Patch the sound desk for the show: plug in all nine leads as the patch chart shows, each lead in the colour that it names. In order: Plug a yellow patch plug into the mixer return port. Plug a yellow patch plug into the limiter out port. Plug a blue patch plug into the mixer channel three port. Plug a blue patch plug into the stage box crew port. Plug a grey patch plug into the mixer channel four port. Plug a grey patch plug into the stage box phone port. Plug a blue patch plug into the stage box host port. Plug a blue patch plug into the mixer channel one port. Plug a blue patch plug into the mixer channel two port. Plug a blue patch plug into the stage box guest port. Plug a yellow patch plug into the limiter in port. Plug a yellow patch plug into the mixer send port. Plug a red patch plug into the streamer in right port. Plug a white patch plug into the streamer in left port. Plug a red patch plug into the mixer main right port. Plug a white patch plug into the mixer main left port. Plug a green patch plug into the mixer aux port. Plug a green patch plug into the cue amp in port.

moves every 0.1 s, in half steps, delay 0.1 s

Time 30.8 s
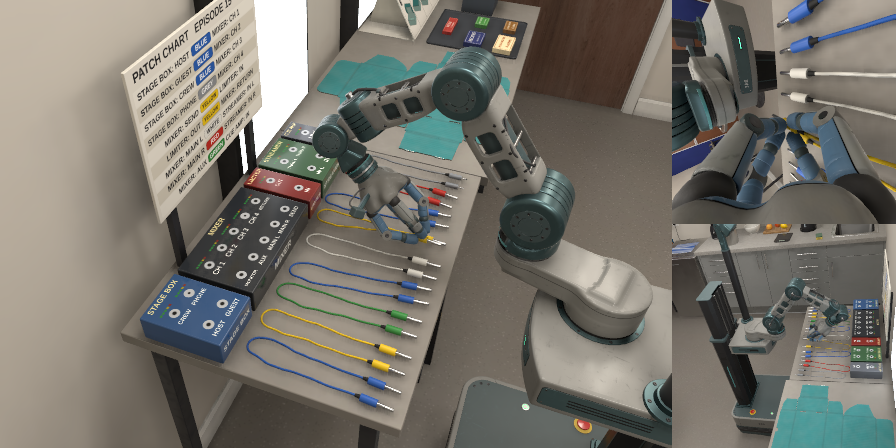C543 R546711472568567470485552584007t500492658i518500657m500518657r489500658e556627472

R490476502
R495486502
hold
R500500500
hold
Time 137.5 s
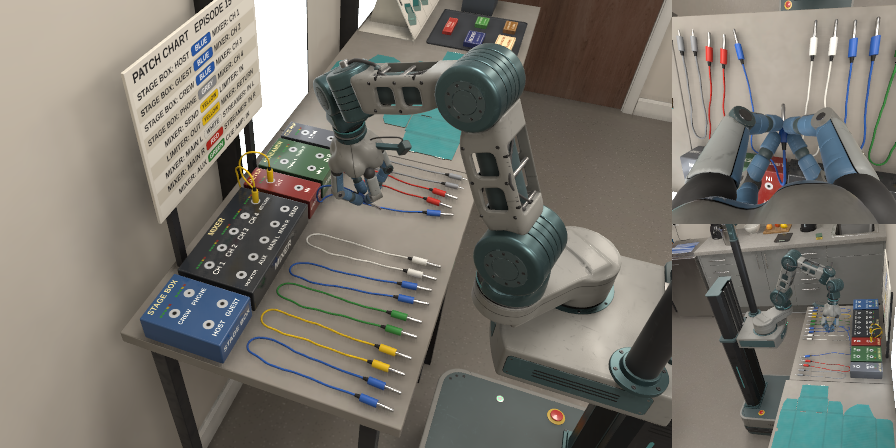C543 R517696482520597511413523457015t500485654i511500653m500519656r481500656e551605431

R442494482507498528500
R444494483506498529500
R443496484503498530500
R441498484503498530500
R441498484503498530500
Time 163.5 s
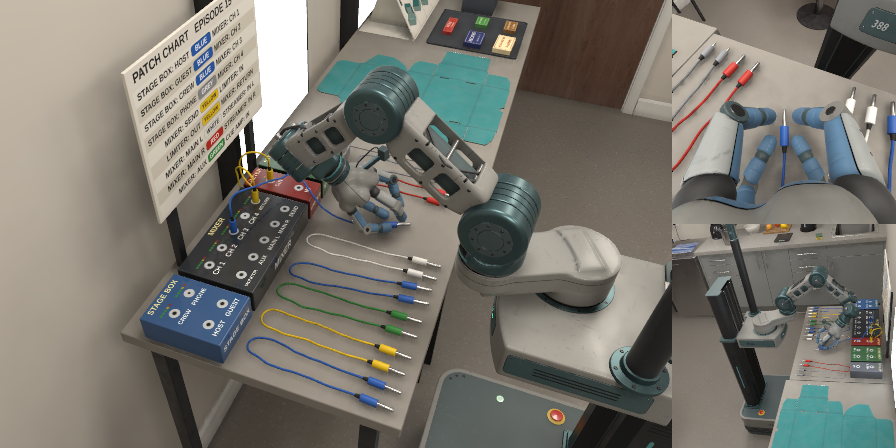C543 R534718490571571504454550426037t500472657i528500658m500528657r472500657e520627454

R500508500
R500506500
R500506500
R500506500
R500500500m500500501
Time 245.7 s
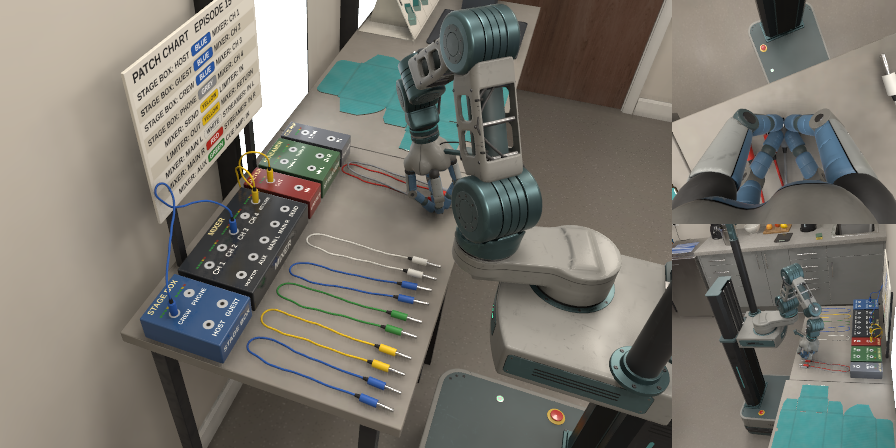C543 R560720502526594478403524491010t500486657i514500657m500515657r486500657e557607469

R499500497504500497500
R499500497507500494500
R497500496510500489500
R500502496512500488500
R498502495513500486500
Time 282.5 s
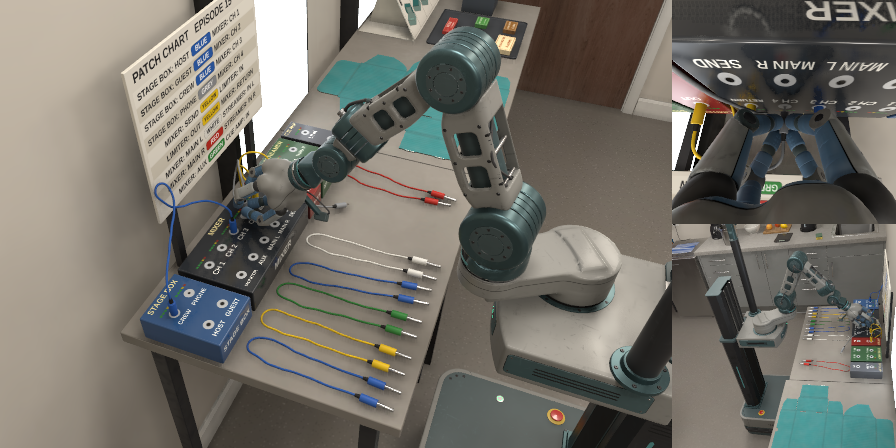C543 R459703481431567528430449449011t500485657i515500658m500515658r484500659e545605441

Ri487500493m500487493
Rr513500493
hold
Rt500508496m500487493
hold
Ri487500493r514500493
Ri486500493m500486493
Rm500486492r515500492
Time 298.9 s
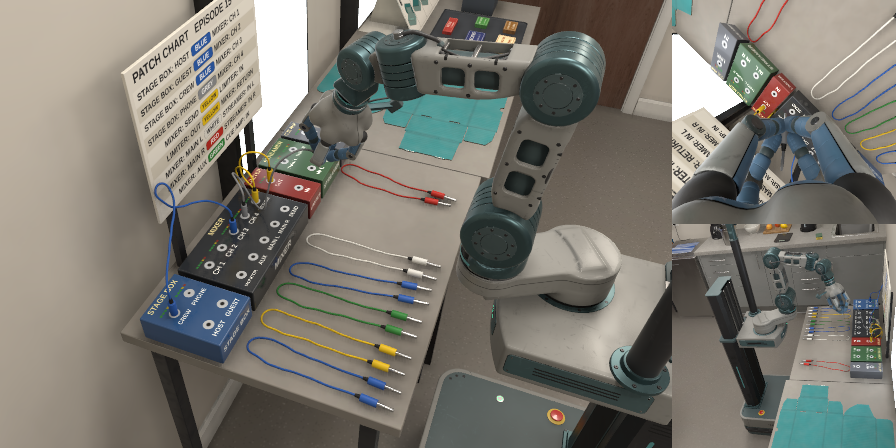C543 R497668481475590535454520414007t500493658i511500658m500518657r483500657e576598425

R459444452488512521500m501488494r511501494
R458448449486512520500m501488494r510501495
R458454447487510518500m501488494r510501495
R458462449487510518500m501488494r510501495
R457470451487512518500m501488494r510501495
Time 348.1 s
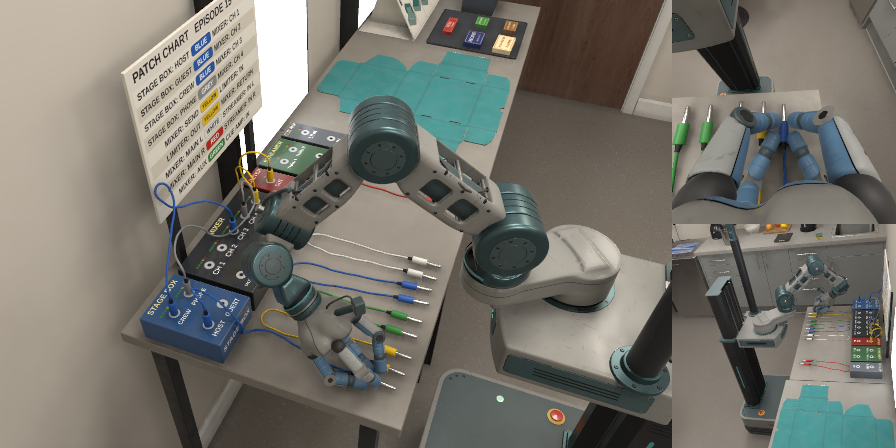C543 R518720393565571471426550456019t500483658i519500658m500520658r480500658e519623425

Rt500506500i495500500
Rt500506499i494500500
Rt500506499i494500500
Rt500505500i494500500
Ri493500499
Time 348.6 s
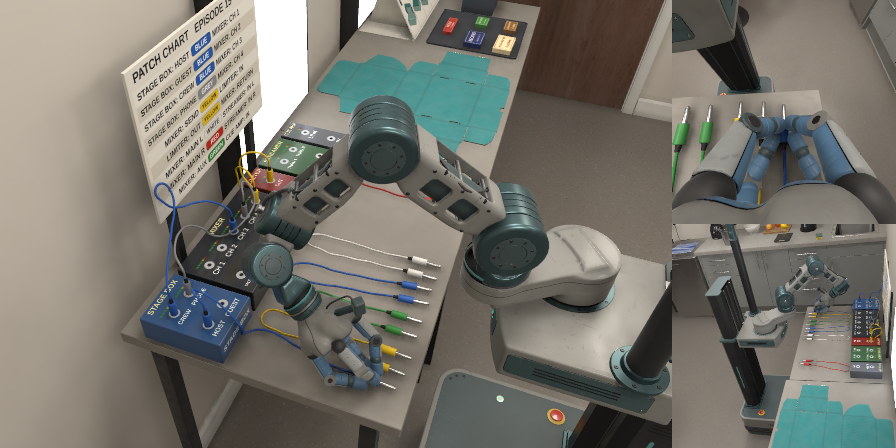C543 R518720393565571471426550456011t500491658i513500659m500520657r480500657e519623425

Rt500503498i495500497m500497499r503500499
Rt500506496i491500494m500492497r508500497
Rt500509494i486500491m500488494r512500494
Ri486500492m500488494r512500494
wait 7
R500494500
R500488500
R499482502
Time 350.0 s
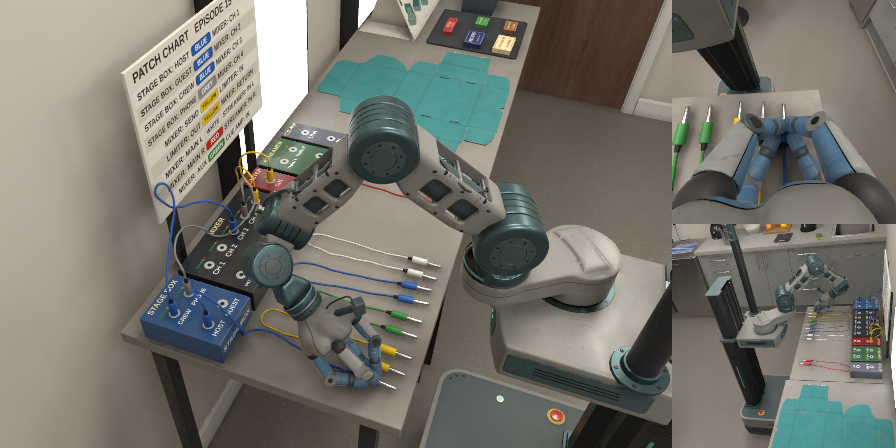C543 R518720393565571471426550456007t500493657i511500658m500518657r482500657e519623425

R497476501499500502500
R497472501500500504500
R496470503498502508500
R493466506497504516500
R487464509495504524500
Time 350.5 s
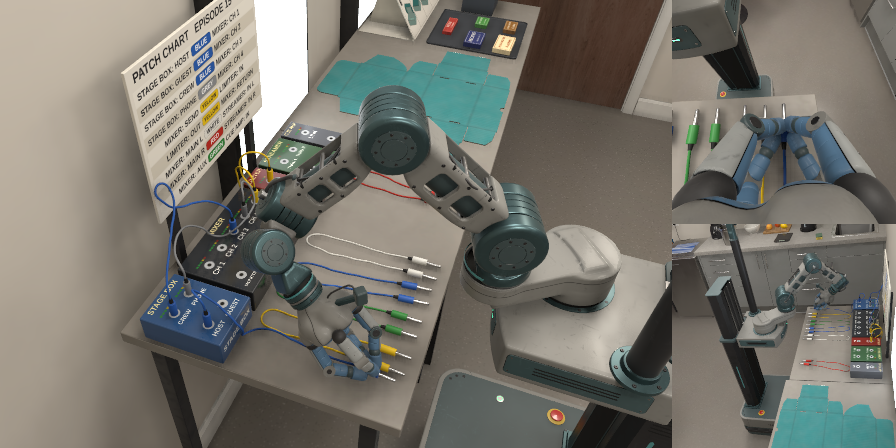C543 R518713394562573471424547456007t500493657i511500658m500518657r482500657e523618425

R481462513495504529500
R474462517495504529500
R470460521496504527500
R466460521498504528500
R460458523498504528500
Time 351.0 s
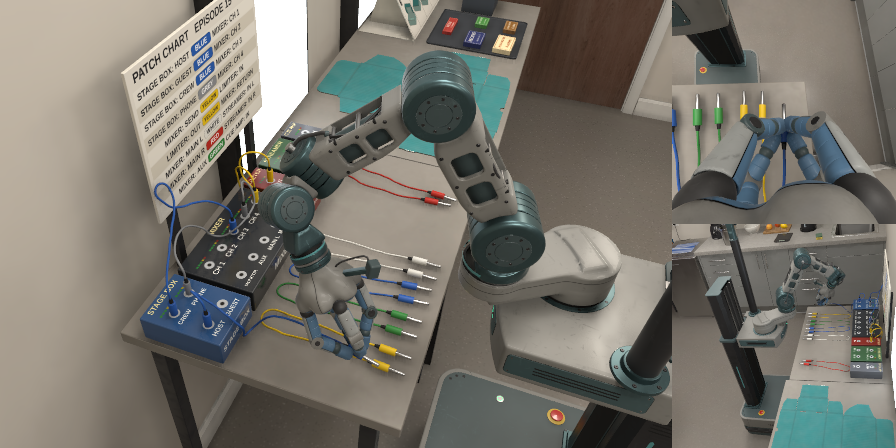C543 R511703397541585466413525458007t500493657i511500658m500518657r482500657e538606428

R459456525498504528500
R459456525498504528500
R459458525498504528500
R459458525498504528500
R461458526500504529500
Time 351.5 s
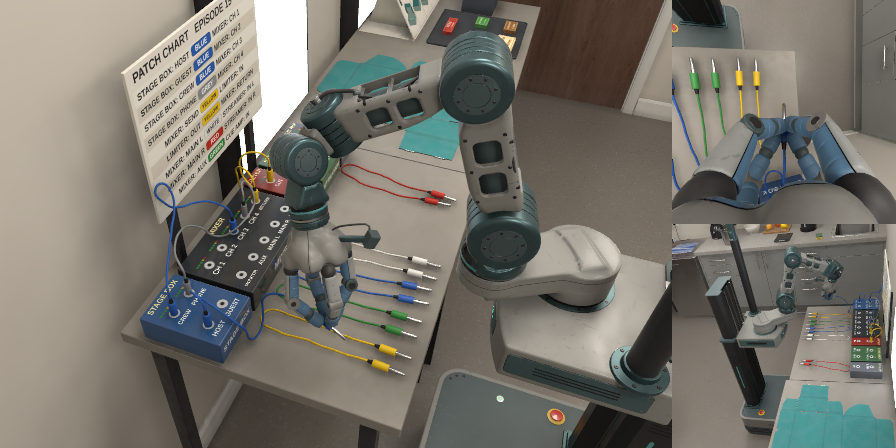C543 R500692404516592463408500461007t500493657i511500658m500518657r482500657e550601431

R463458527507504528500
R463456527513504524500
R461450526516504523500
R460448530517504521500
R462446535518506522500
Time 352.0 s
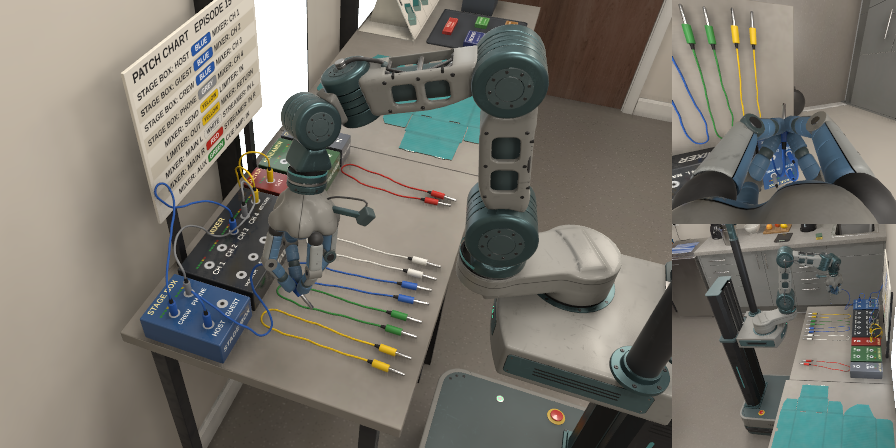C543 R488680411492595470409480463007t500493657i511500658m500518657r482500657e560599430

R460448539518506524500
R457450540518506524500
R457454540518506522500
R457460540520506523500
R458470538520504523500
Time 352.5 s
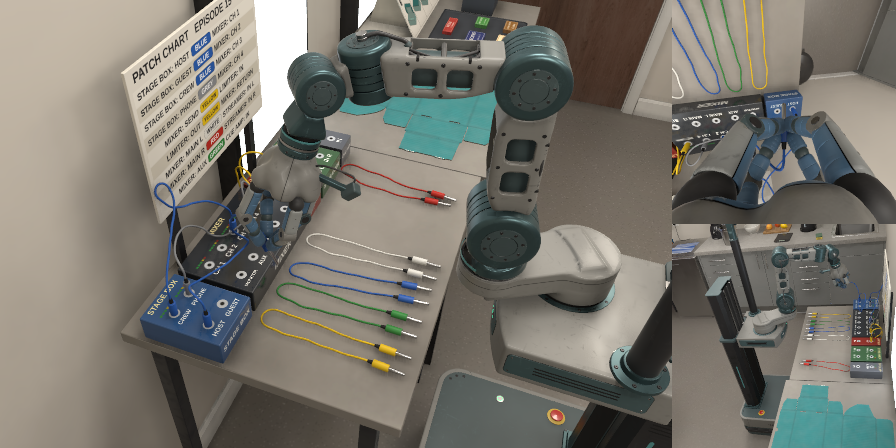C543 R477666422471595486413468464007t500493657i511500658m500518657r482500657e566598428

R460484539520504523500
R460496539520504523500
R461518541521504521500
R460538543522504519500
R460556543525504518500e480502482
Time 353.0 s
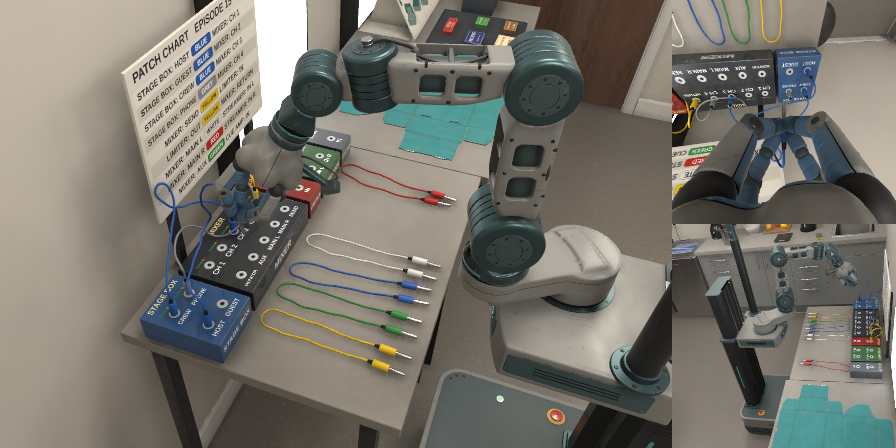C543 R465663433452588503419457460007t500493657i511500658m500518657r482500657e567598425

R463566540525504518500
R469566529523502517500
R470562521521502516500
R474556514514502513500
R476552509505502509500
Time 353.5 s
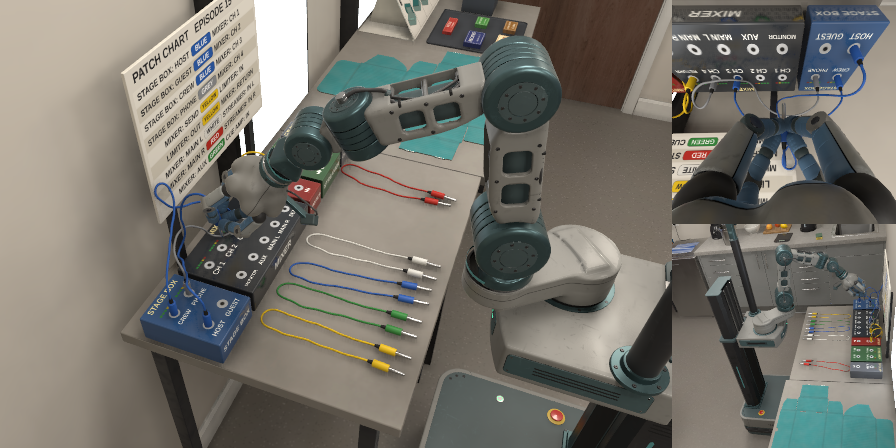C543 R454680443439576523425454452007t500493657i511500658m500518656r482500657e557599422

R479550508501500507500
R479548508501500507500
R484546506501500507500
R489542504502500505500
R495534502502500505500
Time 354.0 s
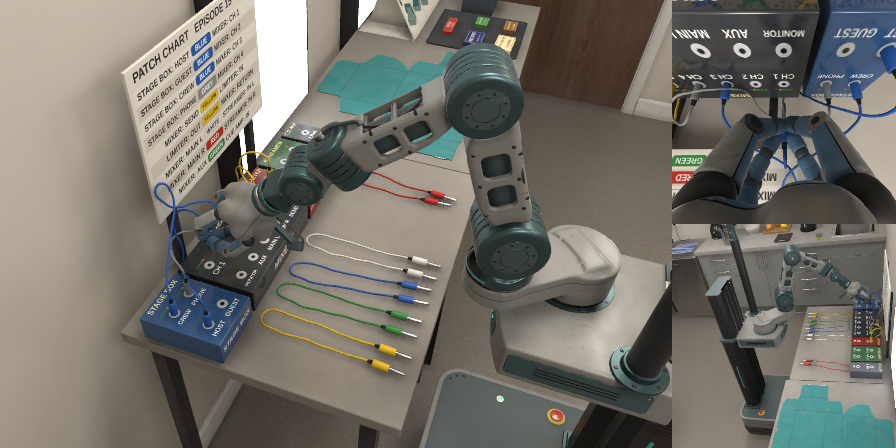C543 R448691445434571524428450452007t500493657i511500658m500518656r482500657e549602423

R498522499
R500512500
hold
hold
hold
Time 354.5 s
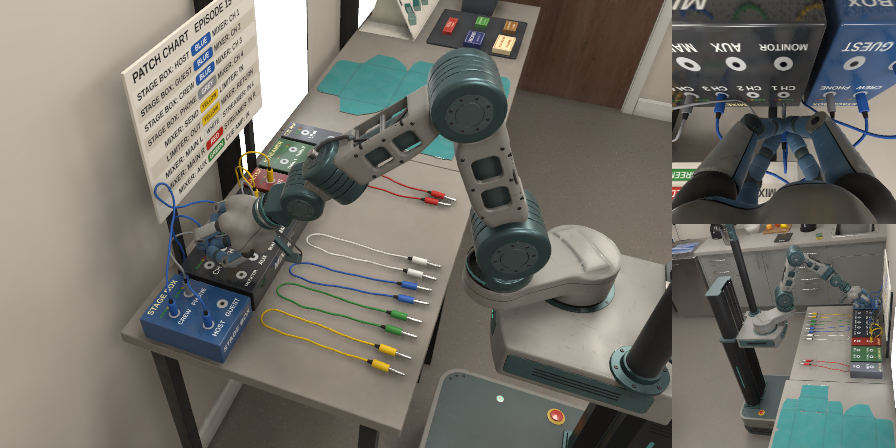C543 R447697446433570525429449451007t500493657i511500658m500518656r482500657e545604423

R499502502
R499508502
R500512500
R500516500501500503500
R500514500
R499508502
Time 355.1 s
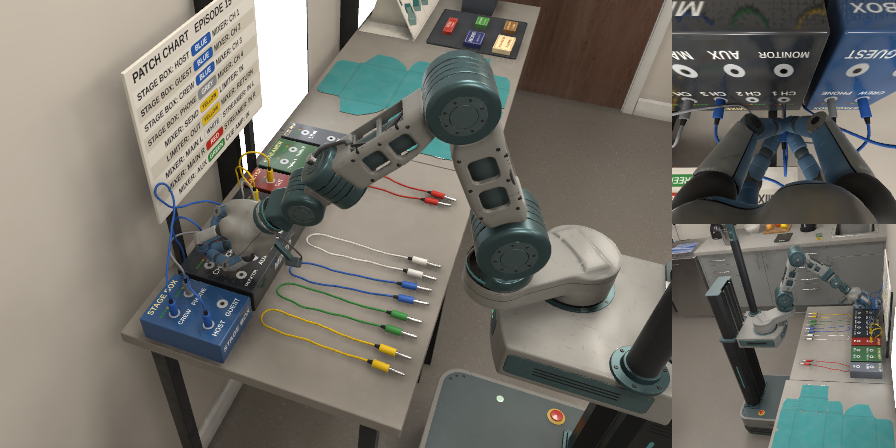C543 R447700446432569525430448451007t500493657i511500658m500518656r482500657e542605423

hold
R500500500
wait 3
R500502500
R500504500
R500506500
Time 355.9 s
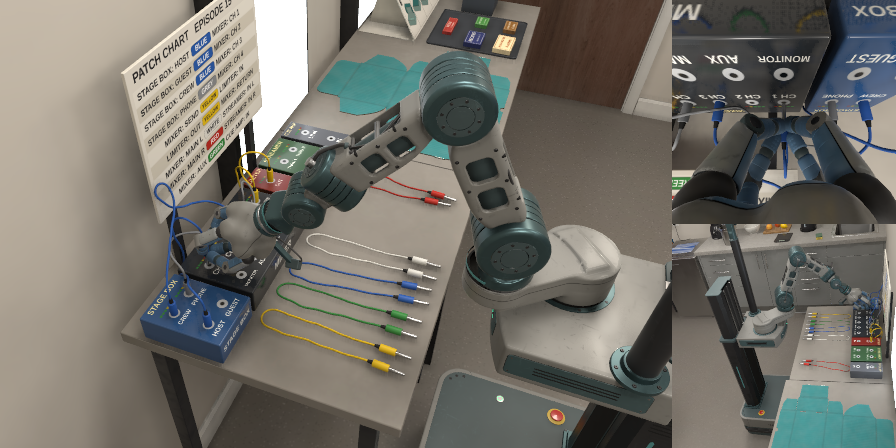C543 R447700446432569525430448451007t500493657i511500658m500518656r482500657e542605423

R500506500
R500510500
R500514500
R500500500
hold
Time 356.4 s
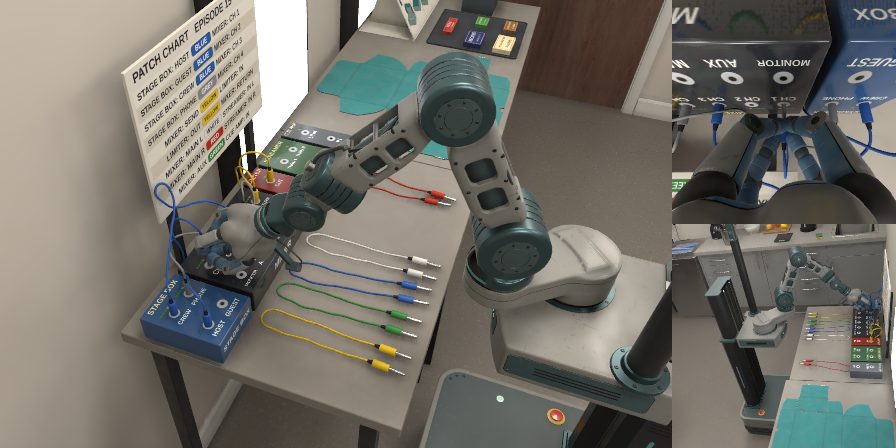C543 R447702446432569525430448451007t500493657i511500658m500518656r482500656e541605423

hold
hold
hold
hold
hold
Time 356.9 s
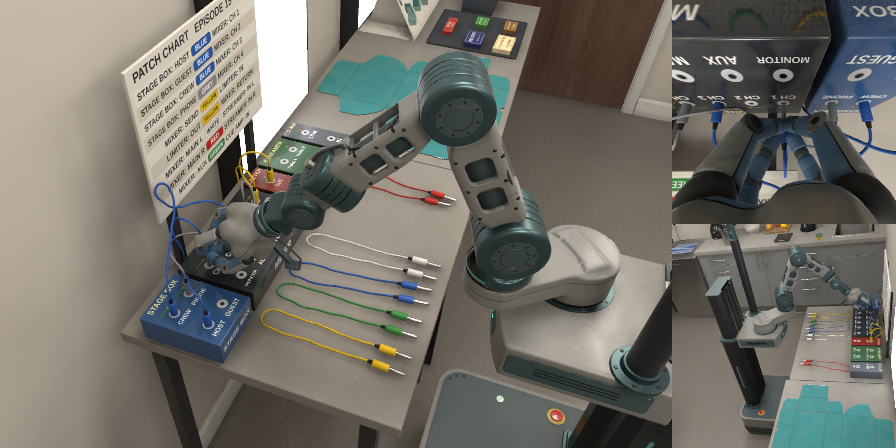C543 R447701446432569525430448451007t500493657i511500658m500518656r482500656e542605423

hold
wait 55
R500498500
hold
R502498501
R503500499
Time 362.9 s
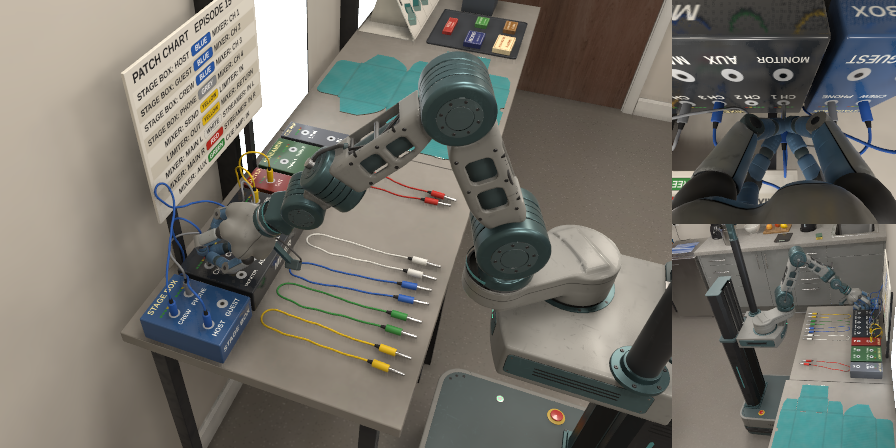C543 R447701446432569525430448451007t500493657i511500658m500518656r482500656e542605423

R503502499
R502504501
R500506500
R500506500
R500506500
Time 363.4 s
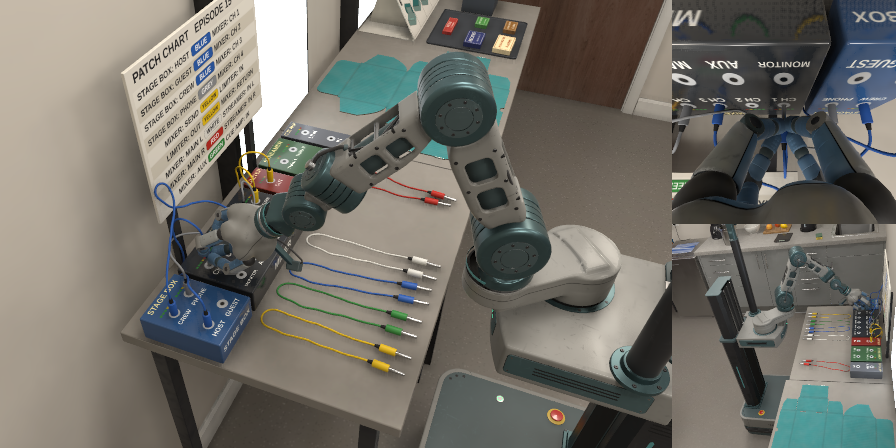C543 R447702446432569525430448451006t500493657i511500658m500518656r482500656e542605423

R499508502
R499508502
R500508500
R503508499
R502510501
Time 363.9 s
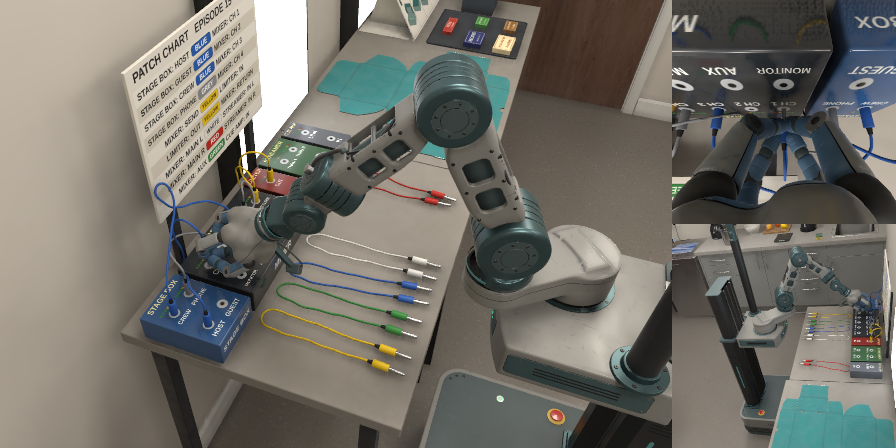C543 R447703446432569525430448451006t500493657i511500658m500518656r482500656e540606423

hold
hold
R500500500
hold
hold
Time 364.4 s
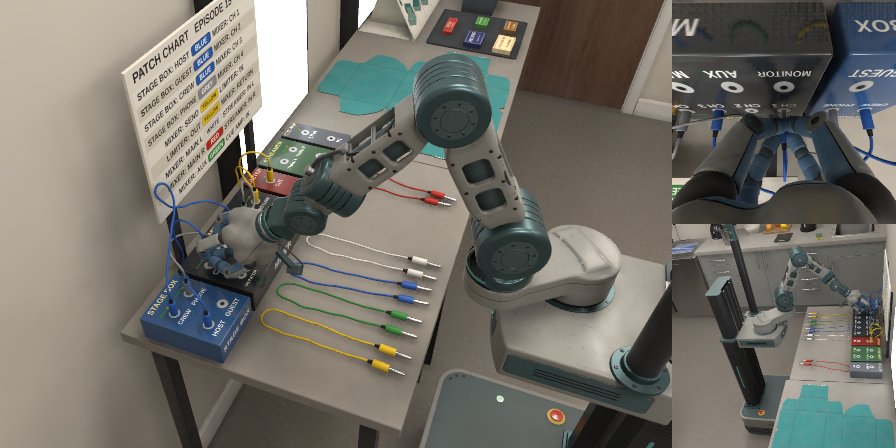C543 R447704446432569525430448451006t500493657i511500658m500518656r482500656e540606423

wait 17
Rt500503497i491500495m500493497r508500497
Rt500494499i502500498m500499499r502500499
Rt500487500i509500499m500503501r497500501
Rt500488501i510500500m500504501r496500501
Rm500503501
hold
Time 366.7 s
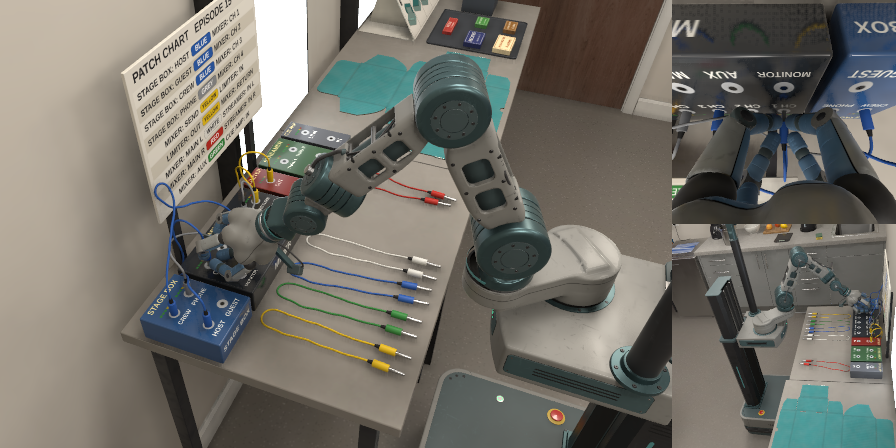C543 R448704446432569525430448451020t500481657i518500657m500520657r480500657e540606423

Rm500502501r498500500
hold
R499490502
R497480501m500499500r501500500
R497480501
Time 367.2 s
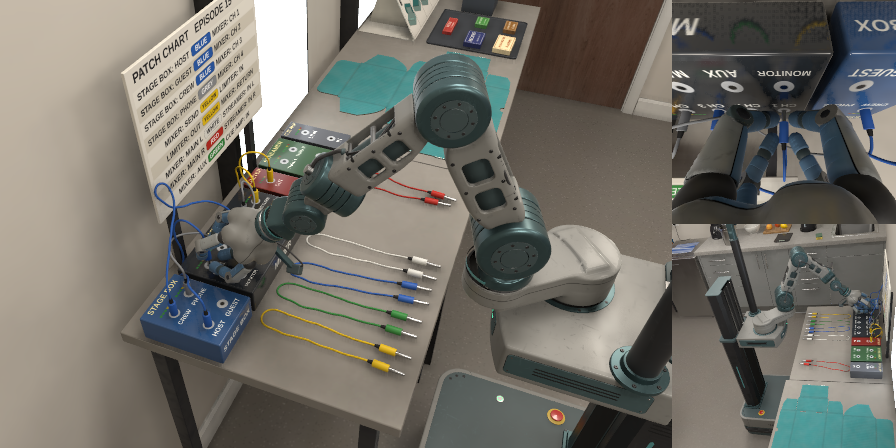C543 R447703446432569525430448451025t500479658i522500658m500523658r477500657e540606423

R496486500
R497492501
hold
hold
Rt500505500i495500500m500495500r505500500
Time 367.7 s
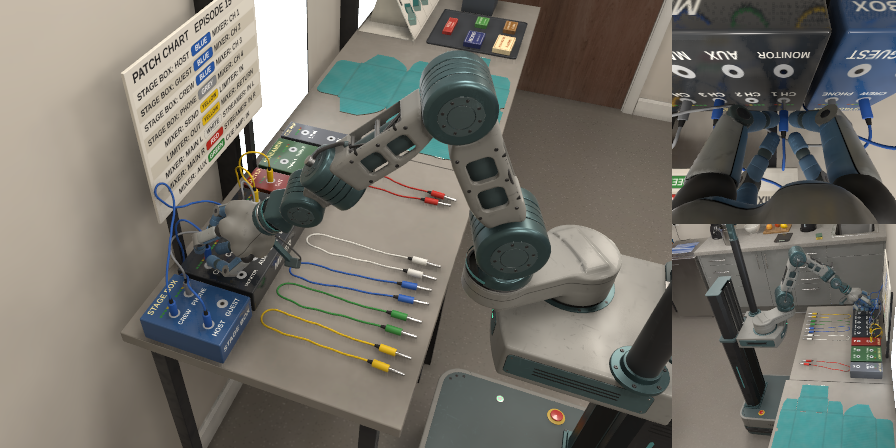C543 R447700446432569525430448451024t500479658i522500658m500522658r478500657e542605423

Rm500494500
Rt500505500i495500500m500494500r505500500
Rt500506500i495500500m500494500r505500500
Rt500505500i495500500m500494500r505500500
Rt500506500i495500500m500499499r500500499
